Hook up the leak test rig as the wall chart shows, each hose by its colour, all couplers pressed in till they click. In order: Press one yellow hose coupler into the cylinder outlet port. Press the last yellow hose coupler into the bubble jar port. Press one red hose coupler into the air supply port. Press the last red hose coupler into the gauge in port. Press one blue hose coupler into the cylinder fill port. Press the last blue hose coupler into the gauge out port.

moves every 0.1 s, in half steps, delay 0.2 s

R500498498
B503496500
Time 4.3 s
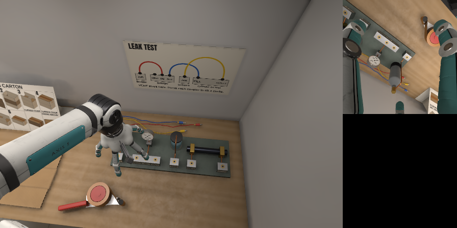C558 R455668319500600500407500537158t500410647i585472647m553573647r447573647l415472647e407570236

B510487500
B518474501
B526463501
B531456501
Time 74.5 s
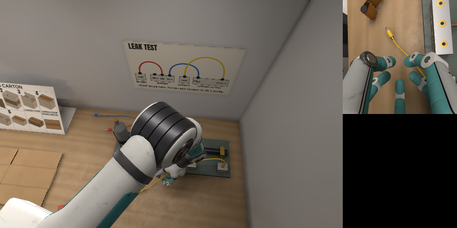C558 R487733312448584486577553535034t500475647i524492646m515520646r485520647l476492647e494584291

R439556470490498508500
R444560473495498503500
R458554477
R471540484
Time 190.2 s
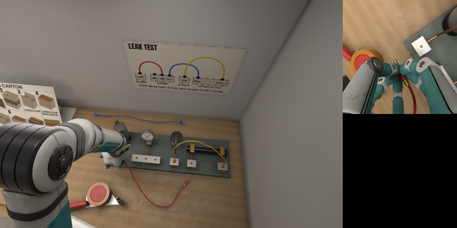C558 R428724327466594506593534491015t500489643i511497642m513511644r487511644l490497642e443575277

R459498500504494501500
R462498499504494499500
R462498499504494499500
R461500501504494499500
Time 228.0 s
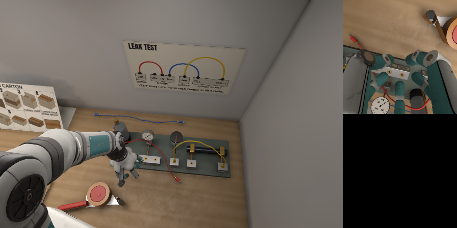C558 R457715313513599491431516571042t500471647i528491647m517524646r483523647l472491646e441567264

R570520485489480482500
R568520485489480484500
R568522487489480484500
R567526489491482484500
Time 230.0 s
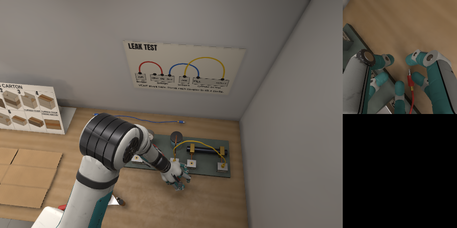C558 R511746309553583483421556525042t500471647i528491647m517524646r483523647l472491646e466596294

R494514497513510496500
R494516499517510495500
R494518499517512495500
R492520498517512495500
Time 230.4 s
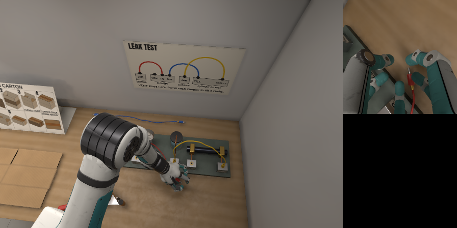C558 R510749309554583486424555533042t500471647i528491647m517524646r483523647l472491646e465598294

R492518498520512494500
R492516500520512494500
R492518500517512495500
R492518500517510495500
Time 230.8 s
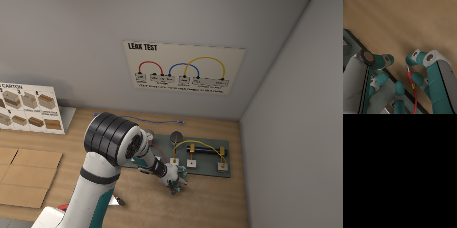C558 R508753310557582492430553547042t500471647i528491647m517524646r483523647l472491646e465601297

R494514501515508497500
R494510499511506498500
R498504498507504497500
hold
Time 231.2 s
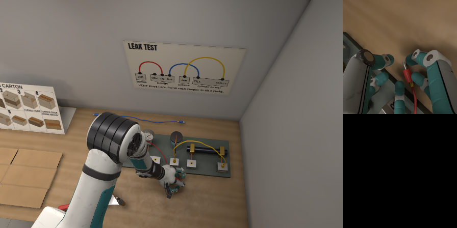C558 R507757311559581497435549559042t500471647i528491647m517524646r483523647l472491646e465605300

R500498498
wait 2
R500502498
R502506500
R502510502
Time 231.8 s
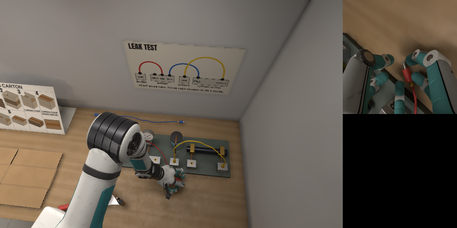C558 R507757311560580498436549560042t500471647i528491647m517524646r483523647l472491646e465605300

R503512505
R502510502
R502506500
hold
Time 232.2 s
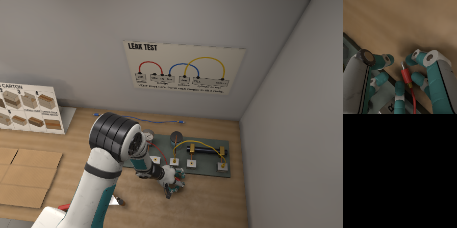C558 R507759312560580498436549560042t500471647i528491647m517524646r483523647l472491646e465608302

hold
R500500498
hold
Rm500501501
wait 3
R501500496t500504500i497501500m498498500r502497500l503501500
R499500496t500505500i496501500m498497500r503497500l504501500
R497502495t500505500i495501500m497496500r503496500l504501500
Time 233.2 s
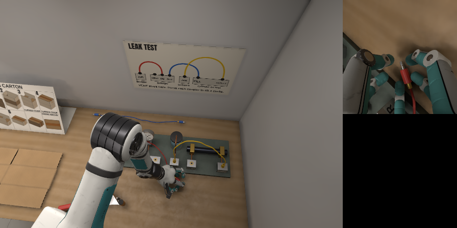C558 R507760312559580498436549560041t500471647i528491647m517523646r483523647l472491646e465608302

Rt500505500i495502500m497496500r503496500l504501500
R498500498t500504500i495502500m497496500r503496500l504501500
Rt500505500i495502500m500501500r504496500l504501500
R498500498t500505500i495502500r504496500l504501500
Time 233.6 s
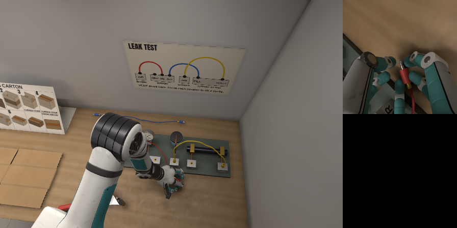C558 R506760311560580498436549560031t500477647i523493647m514519647r485519647l477492646e465609302

Rt500504500i495501500r504496499l504502500
Rm500501500l504502500
Rt500502499i497501498m497498499r504497498l502501499
Rt500505497i494502496m494494497r506494496l506502496
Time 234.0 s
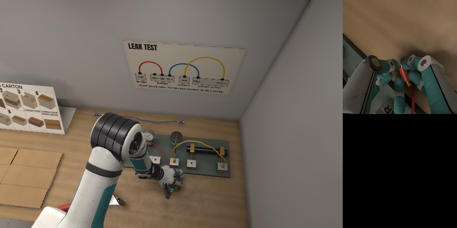C558 R506761311560580498436549560024t500483647i517494647m515519646r488515647l481494647e465609302

Ri494502496m494493496r506493495l506502496
R501498496t500506497i492503496m492492495r508492494l507502496
R501496496t500504498i494502497m492493495l506501497
Rt500504498i494502497m492494496r508495496l505502498
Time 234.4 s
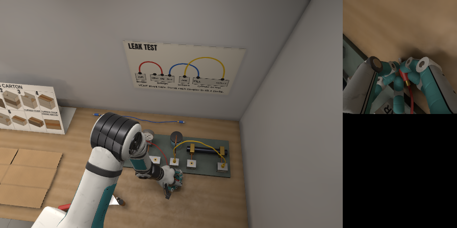C558 R506761311560580498436549560017t500487645i512496644m514516645r489511645l486496644e465609302

Rl504502498
R500498498i496500498
Rt500502499
hold
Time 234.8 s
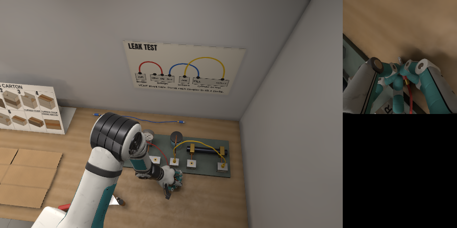C558 R506760311560580498436549560012t500489643i509498642m514513645r490508644l489496643e465609302

hold
R501496496
R501492496
R499486496
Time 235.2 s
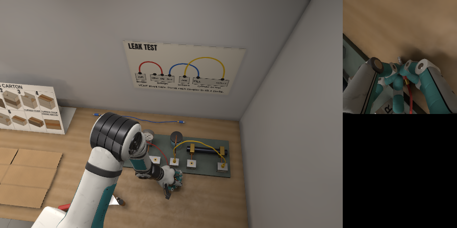C558 R506760311560580498436549560012t500489643i509498642m513513645r490508644l489495643e465609302

R499484496
R498484498
R500484498
R501486496
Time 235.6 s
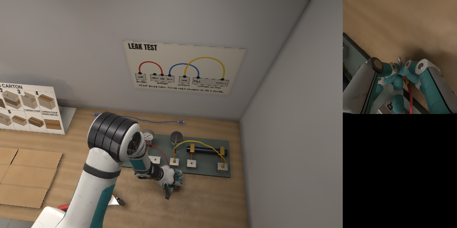C558 R506758311560580498436549560012t500489643i509498642m513513645r491508644l489495643e464606301

R501490496
hold
hold
R500498498
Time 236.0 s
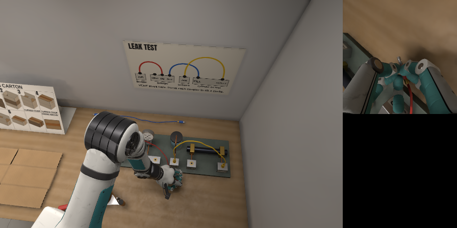C558 R506755310560580498436549560012t500489643i509498642m513513645r491508644l489495643e464604300

hold
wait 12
R501500496496502501500
R501500494493502503500
R502502490489504502500
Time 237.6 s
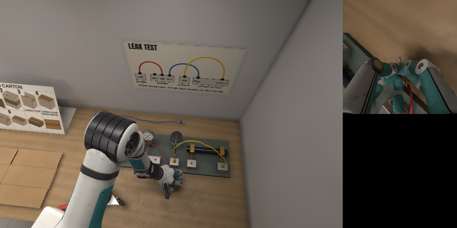C558 R506755310560580498436549560012t500489643i509498642m513513645r491508644l489495643e464604300

R502502488485506503500
R504502489485506503500
R504502489485506503500
R504502489483506503500
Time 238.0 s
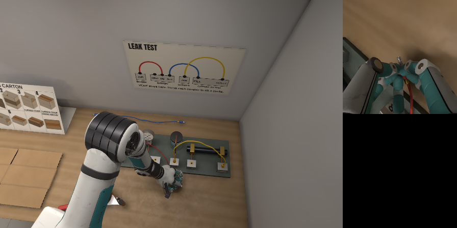C558 R506756308557581488437553557012t500489643i509498642m513513645r491508644l489495643e464605300

R504504489483506505500
R502504488485506505500
R502504488485506503500
R502504488483506503500
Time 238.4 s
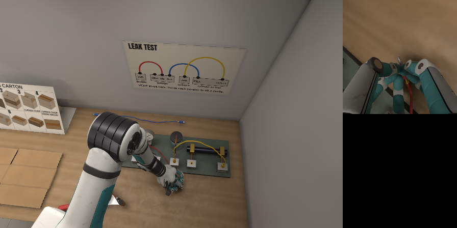C558 R507757306554580476438558553012t500489644i509498642m513513645r491508644l489495643e465607301

R502504488485506503500
R502504490487504504500
R502504492491504502500
R501506494496502501500
